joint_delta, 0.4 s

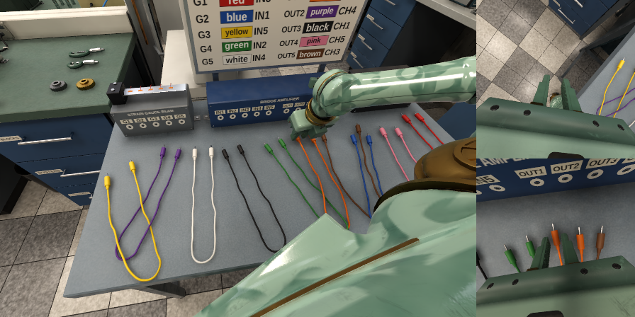R joints 63 92 -78 129 77 -73 86, 384 -432 24, 32 -11 -94, -33 -95 0, 23. L joints 76 69 -59 124 109 -111 88, 466 316 152, 33 1 -94, 1 -100 0, 23. Torso joints 305. Base. Head -35 53. Camera 140 -42 472, 49 -34 -80, -57 -82 0

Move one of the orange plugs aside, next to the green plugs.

R492493494490484512501500 B500500500
